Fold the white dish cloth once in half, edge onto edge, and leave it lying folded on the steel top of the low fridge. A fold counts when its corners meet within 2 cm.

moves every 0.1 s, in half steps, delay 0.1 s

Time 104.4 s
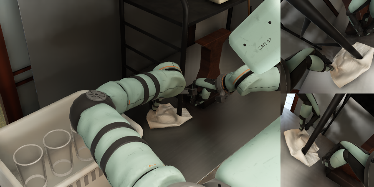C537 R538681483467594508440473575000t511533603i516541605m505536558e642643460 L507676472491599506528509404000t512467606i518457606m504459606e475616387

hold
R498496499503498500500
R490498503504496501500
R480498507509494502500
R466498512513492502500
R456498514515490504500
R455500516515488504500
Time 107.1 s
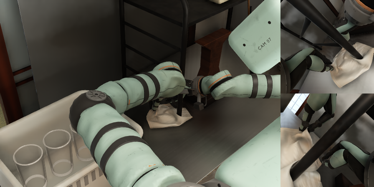C537 R519686492461589522431456558000t511533603i516541605m505536558e627655462 L507676472491599506528509404000t512467606i518457606m504459606e475616387

R500510497
R500504497t501504500i500499499
R500502497t501507499i500495498m500501499
R500504497i500494497m500500498
Rt502506498m500500498
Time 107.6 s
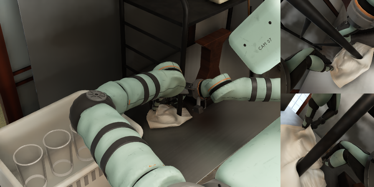C537 R519688492461589522431455557000t511536603i516541605m505537557e626656461 L507676472491599506528509404000t512467606i518457606m504459606e475616387

Rt502506499m500500498
Ri500494497m500501498
Rt503506499
Ri500493497
hold
Rt504506499
hold
Rt504507499i501492497
hold
Rt504507498
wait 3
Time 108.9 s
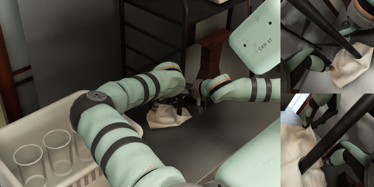C537 R519688492461589522431455557000t508538604i514541605m505538554e626656461 L507676472491599506528509404000t512467606i518457606m504459606e475616387

R503502500498498499500 L502500501501502496500
R509500502498496499500 L501504506503502490500
R513500502501494496500 L501508508502504487500
R517500501504494495500 L501508508501506486500
R520500497504494495500 L501508508501506486500
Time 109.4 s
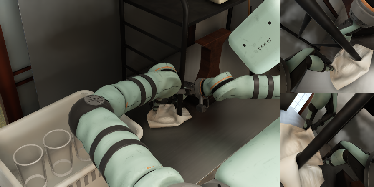C537 R522688492462590521428457555000t508538603i515541605m505538554e629653462 L507678474500600507526507404000t512467606i518457606m504459606e474619386

R521500499502494494500 L500508507502504487500
R519500495502494494500 L498506503503502490500
R518500493505494494500 L498504503500502493500
R516500492504494495500 L497502500
R512500491501496496500 L498502499498500499500
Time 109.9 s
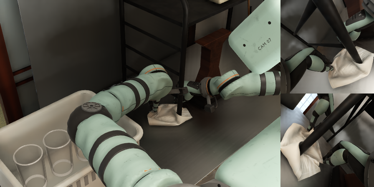C537 R527688491465591522423459549000t508538603i514541605m505538554e633648463 L507681476509599508524506403000t512467606i518457606m504459606e474622386

R506500495500498497500
hold
hold
L500500500503496502500
L498504506505488506500
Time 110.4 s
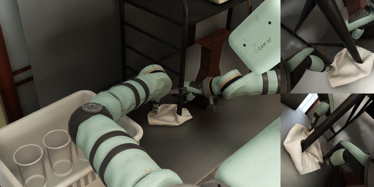C537 R527688491466591522422460548000t508538603i514541605m505538554e634647463 L507681476508599508525506403000t512467606i518457606m504459606e474623386

L496506509504480511500
L496504509502476514500
L500506507502482511500
L502510501
L500510497
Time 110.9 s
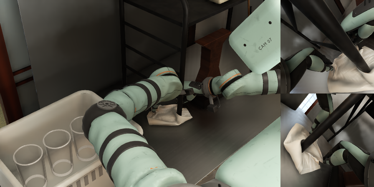C537 R528688491466591522422460548000t508538603i514541605m505538554e634647463 L506684479498599510539510408000t512467606i518457606m504459606e480624389

L498504496
L498500496
L500500497
hold
L500500497
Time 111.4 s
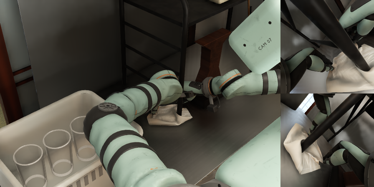C537 R528688491466591522422460548000t508538603i514541605m505538554e634647463 L506686479498599511539511408000t512467606i518457606m504459606e481625389

L500500497
L500500497
hold
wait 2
L501500498
L501504498
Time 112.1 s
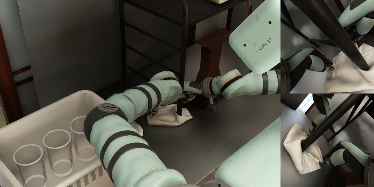C537 R527688491466591522422460548000t508538603i514541605m505538554e634647463 L506686479498599511539511408000t512467606i518457606m504459606e481626389

L500506497500498503500
hold
L499502494
L499502492500498500500
L497502488499496502500
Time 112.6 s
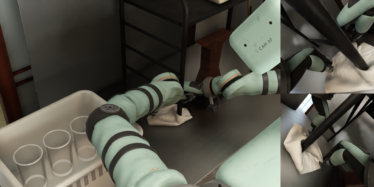C537 R528688491466591522422460548000t508538603i514541605m505538554e634647463 L506687479497599511539511409000t512467606i518457606m504459606e481626389

L498502483498494503500
L497502480495494504500
L497502480495494504500
L499500482496492502500
L498500483499492502500
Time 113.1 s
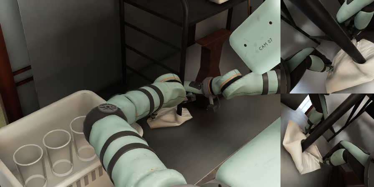C537 R528688491466591522422460548000t508538603i514541605m505538554e634647463 L506687475493600507544510411000t512467606i518457606m504459606e480625389

L498500486499496502500
L499500492499498502500
hold
hold
hold
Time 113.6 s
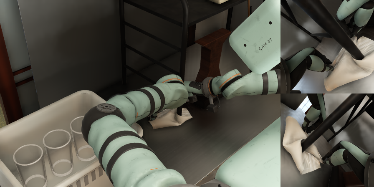C537 R528688491466591522422460548000t508538603i515541605m505538554e634647463 L505687473492599506547509412000t512467606i518457606m504459606e480625389

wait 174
L500494497501502498500
L500490500500504497500
L501488506499508494500
L503488510498512493500
L503492512496512492500
L502496514496510492500
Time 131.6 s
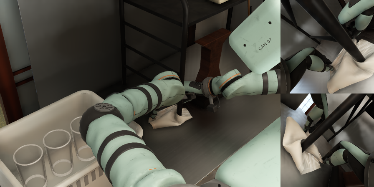C537 R527688491466591522422460548000t508538603i515541605m505538554e634647463 L506686474496600506542507409000t512468606i518457606m504459606e479625388

L501498508
hold
hold
hold
hold
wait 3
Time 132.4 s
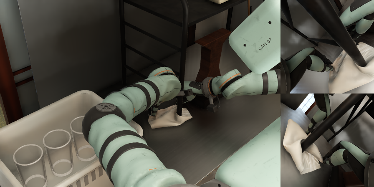C537 R528688491466591522422460548000t508538603i515541605m505538554e634647463 L506685477500600504538504408000t512468606i518457606m504459606e480625389

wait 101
L498498499500502500500
L498500503498508499500
L498506506497512498500
L498510506
L498510503
L498506499
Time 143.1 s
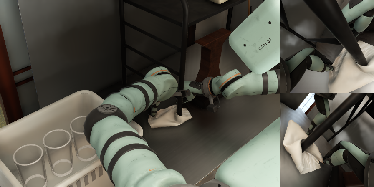C537 R528688491466591522422460548000t508538603i515541605m505538554e634647463 L506687478501600502532502405000t512468606i518458606m504459606e481627389

L500502497
L498500496500498500500
L495500494499496502500
L492500491500496503500
L491500488500496503500
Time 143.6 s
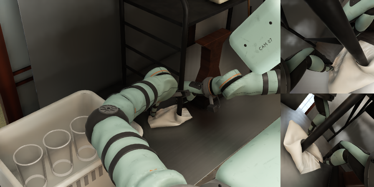C537 R528688491466591522422460548000t508538603i515541605m505538554e634647463 L505687478501600502534502406000t512468606i518458606m504459606e481626389

L490500487499494502500
L490500487
L494500488500496500500
L496500489500496500500
L496500492500496500500
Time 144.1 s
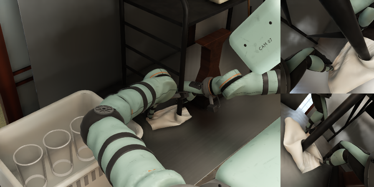C537 R528688491466591522422460548000t508538603i515541605m505538554e634647463 L503687475500600502538502407000t512468606i518458606m504459606e479626388

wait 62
Lm500504498
Lt501494498i500502499m499499499
L499500494t501505499i500489501m499489500
L500500493t501512499i500484500m500485500
L502498491t501514498i499483500m500483499
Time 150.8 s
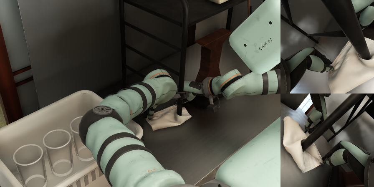C537 R528688491466591522422460548000t508538603i515541605m505538554e634647463 L503687475500600502539502408001t512468605i518455606m503454606e478626388

L502498491t500515499i499485499
L502498491t500511498i500493498
L503498492t500508499i500498499m500498500
L503498492
L502498491t500501500i500501500
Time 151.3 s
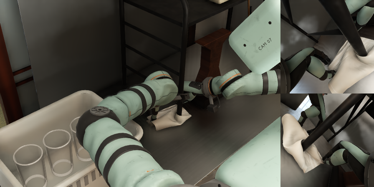C537 R528688491466591522422460548000t508538603i515541605m505538554e634647463 L504688473500600502539502408032t513485603i518440605m503440605e477626387

L502500491t500499501
L502502491t499497501
L502502491
L500504493t499499501
L500504493
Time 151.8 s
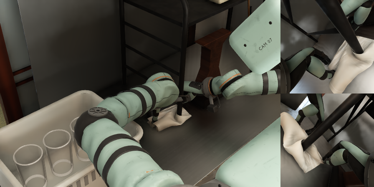C537 R528688491466591522422460548000t508538603i515541605m505538554e634647463 L504688471500600502539502408028t513481603i517440605m503440605e476626386

L501502496t499501502
L500502497
Ri501492497
Lt499503501
Lt499504501
hold
Lt498505500
hold
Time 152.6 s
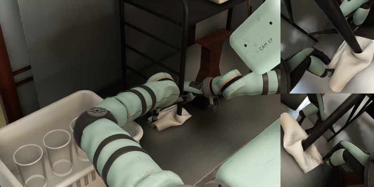C537 R528688491466591522422460548000t507538603i514540605m505538554e634647463 L505688471500600501539501408026t513479605i517440605m503440605e476626386

Lt498506500
hold
hold
Lt499506500
hold
Lt499505501
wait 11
Lt500504500
hold
hold
Lt500503500
hold
hold
Lt500503501
hold
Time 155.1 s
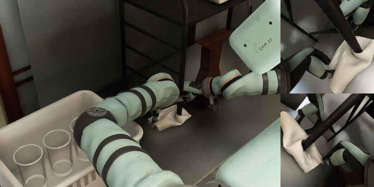C537 R528688491466591522422460548000t507538603i514540605m505538554e634647463 L505688471500600501539501408028t513481605i517440605m503440605e476626386

hold
hold
hold
hold
hold
Lt500503501
hold
hold
hold
hold
hold
Lt500503500
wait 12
Lt500502501
hold
hold
hold
hold
hold
hold
hold
hold
L500504497502500501500t500503500
L498502499503500502500
L499500502505500504500
L498500503504500505500t500502500
L496500505504500505500
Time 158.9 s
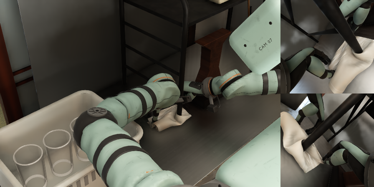C537 R527688491466591522422460548000t507538603i514540605m505538554e634647463 L504687472498600503539504408030t513483605i517440605m503440605e476626386

L494500508
L493500510503500502500t500499499
L494502511t500498499
L494502511
L495500506t500498500
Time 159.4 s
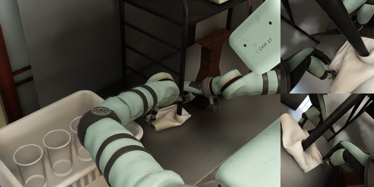C537 R527688491466591522422460548000t507538603i514540605m505538554e634647463 L503687475496600505539506408030t512483604i517440605m503440605e478626387

L498500503
L499500502t500498501
hold
hold
hold
Lt501499500
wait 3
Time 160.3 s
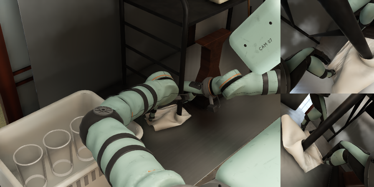C537 R528688491466591522422460548000t507538603i514540605m505538554e634647463 L502687476496600505539506408028t513481605i517440605m503440605e479626388

hold
hold
hold
hold
Lt501500500
hold
Lt501501500
hold
hold
hold
hold
hold
hold
Lt502501501
hold
hold
hold
hold
hold
hold
hold
Lt501502500
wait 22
Lt500502500
hold
hold
hold
hold
hold
hold
hold
hold
hold
hold
hold
Lt501502501
R500500497
R501502496
R502502494
R502500491
R503500490
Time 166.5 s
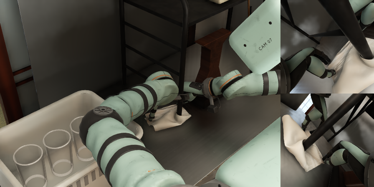C537 R528688490466591522422460548000t507539603i514540605m505538554e634647463 L502687476496600505539506408028t513481605i517440605m503440605e479626388

R504500488
R503500490 Lt501502500
hold
R501498496
R501494496
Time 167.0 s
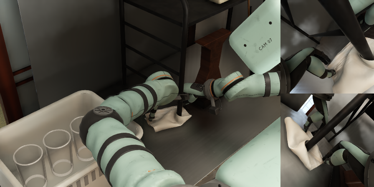C537 R529688489466591522422460548000t507539603i514540605m505538554e635647462 L502687476496600505539506408028t513481604i517440605m503440605e479626388

R500488497
R500480497
R500474497
R502470497497504500500
R505470494493508500500
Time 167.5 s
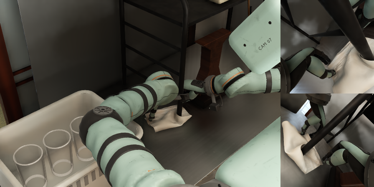C537 R529684488466592521423460549000t507537604i515540604m505538554e635645463 L502687476496600505539506408028t513481604i517440605m503440605e479626388

R517474488487514500500t506500501i500502501
R529478482484520501500m500499503
R533484480486520499500m500499505
R532488481487516498500t504503500i500499500m500499506
R525492487488512499500t504504499i500498499
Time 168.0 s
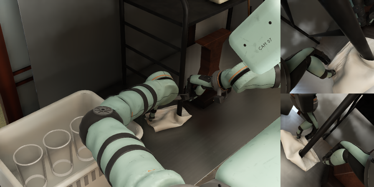C537 R535679485469594515431467565000t509535605i515542605m505537558e639642463 L502687476496600505539506408028t513481604i517440605m503440605e479626388

R518494489493508500500i500497499
R510496493
R501498496498502499500i501496499
R500498497t503503499i501497499m500500499
hold
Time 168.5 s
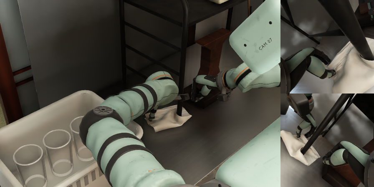C537 R539678483470595512435471570000t509536604i515542605m505536560e642640462 L502687476496600505539506408028t513481604i517440605m503440605e479626388

R500496497t503502499i500498499 Lt502501501
Rt503500499i500501500m500500501
Rt503500500i500503501
Ri500503501m500500502
Rt503503499i500501500
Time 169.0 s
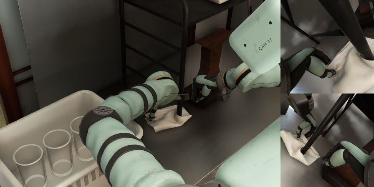C537 R539678483470595512435471570000t509534604i515543605m505536561e642640462 L502687476496600505539506408028t513481605i517440605m503440605e479626388

Rt503505499i501497499m500500499
Rm500500498 L500496497t501502500
Rt502503499i500499499
Rt502502499i499501500 L500496497
Rt502501499i499502500m500500501 L500488497
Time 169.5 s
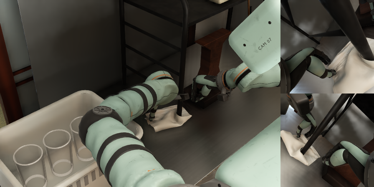C537 R539678483470595511435471570000t510534604i516541605m505536560e642640462 L502687476496600505539506408029t514482605i517440605m503440605e478626388

L499478494
Rt502503499i500501500 L498472493t499499499
L496470495
L494464491t499499500
Rm500500499 L493456482499498502500
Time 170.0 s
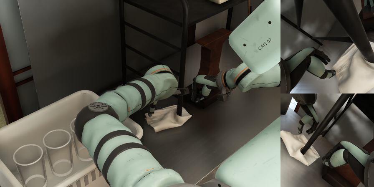C537 R539678483470595511435471570000t510534604i515541605m505536561e642639462 L501680475495600505539506408029t513481604i517440605m503440605e476622387

L491456476496494502500
Ri501501500 L490462467496492502500
L489470464496492502500
L490476467496492502500
L491480473496494502500
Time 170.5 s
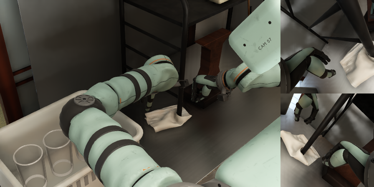C537 R539678483470595511435471570000t510534604i516540605m505536560e642639462 L499671467493600502545504411029t513481605i517440605m503440605e470616384

Ri500502500 L493484480496496502500
L497488488
L498494493500498500500
hold
hold
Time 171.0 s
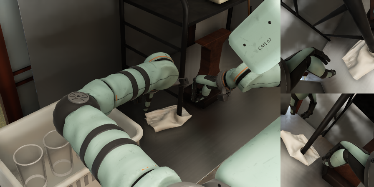C537 R539678483470595511435471570000t510534604i516540605m505536560e642639462 L497669464492600500547504412029t513481605i517440605m503440605e469614383

hold
hold
hold
Rt502502499
hold
hold
Rt501503499i500501500
Rt501504499m500500499
Ri500501500
Rt502504499m500500499
Rt502503499m500500499
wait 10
Ri501502500
hold
hold
Ri500502500m500500499
Ri500502500
Ri500502500
Ri500502500
Ri500502500
Ri500502500
Ri500502500
Ri500502500
Ri500502500
Rt501502499i500502500
hold
hold
R510488493 L504490488t500502500i500497500m500497500
R520480490t501495501i500509502m500500501 L510484477t500508500i500491500m500492500e495482496
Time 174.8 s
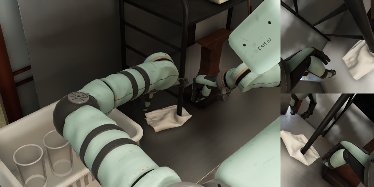C537 R539678483470595511435471570000t510534603i517540605m505536557e643638462 L498669464493600500547503412029t513481605i517440605m503440605e468613382

R531472486501500498500t501480502i499522504m500500503 L511478468t500513500i500486500m500486500
R539466482502500497500t501472501i499531502m500500505 L513472462t500514500i500487500m500487500
R540466480502502497500t501475500i499527501 L516470459
R539466482t501486499i498519498 L515472461
R532470484500500497500i498511497 L513478467
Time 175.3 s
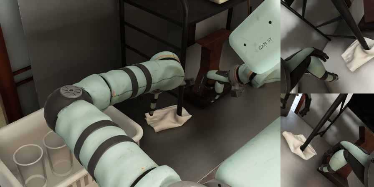C537 R549670479472595513435471570030t511509604i516566609m505536562e651623459 L501663455492600501547504412058t513496605i518425605m503425605e465606379

R525476487t501499500i498507498 L509482474497500500500
R519482492501500498500 L506484482
R512488494t501501500i499499498 L505488486
R506492495i499497499 L502494491
hold
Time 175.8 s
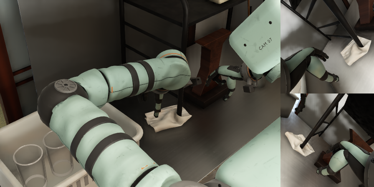C537 R554666477473595513434472570036t512506604i513573606m505536562e654613456 L503659450492600499547503412060t513497605i518425605m503425605e464603378

hold
Rt501501501i500499500 L500496497
hold
hold
Rt500501500
